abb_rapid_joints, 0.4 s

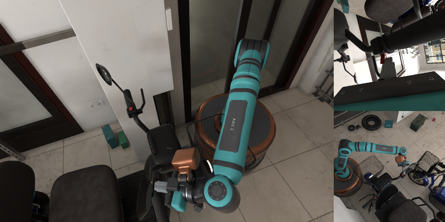R joints -6 15 86 -71 81 99, 843 -132 1067, 18 -92 -34, 98 19 0, 0. Camera 986 70 1711, -52 -36 -77, -45 89 -11
MoveAbsJ [-5.7,14.6,86.0,-71.2,81.1,98.5], vmax, fine, tool0;
g_MoveTo 0.0;

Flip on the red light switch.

MoveAbsJ [-7.4,13.7,85.4,-68.5,82.5,96.9], vmax, fine, tool0;
g_MoveTo 0.3;
